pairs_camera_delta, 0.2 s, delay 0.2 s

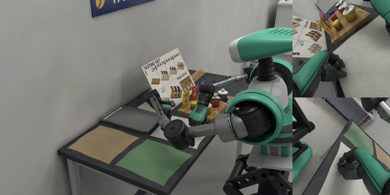R 267 176 1605, 3 90 43, -52 38 -77, 0, tips 18 51 120, 23 60 123, 6 41 122, -10 41 63, -21 39 57. L 100 135 1699, 3 91 42, -52 37 -77, 3, tips 16 -39 126, 23 -65 126, 6 -49 126, -10 -40 66, -21 -39 60. Base. Camera 1676, -3 -91 -42

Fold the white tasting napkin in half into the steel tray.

R: position x=-1 y=-1 z=+0 rotation rx=+0.0 ry=+0.0 rz=+0.1 thumb thumb_x=+1 thumb_y=+18 thumb_z=-10 index index_x=-1 index_y=-8 index_z=-3 middle middle_x=-2 middle_y=-7 middle_z=-4 ring ring_x=+0 ring_y=+0 ring_z=-5 little little_x=+0 little_y=+0 little_z=-4 | L: position x=+0 y=+1 z=+2 rotation rx=+0.2 ry=+0.1 rz=-0.1 grip=-3 thumb thumb_x=+0 thumb_y=-17 thumb_z=-6 index index_x=-1 index_y=+9 index_z=-2 middle middle_x=-1 middle_y=+7 middle_z=-3 ring ring_x=+0 ring_y=+0 ring_z=-3 little little_x=+1 little_y=+0 little_z=-3 | base forward=+0 left=+0 turn_left=+0.0
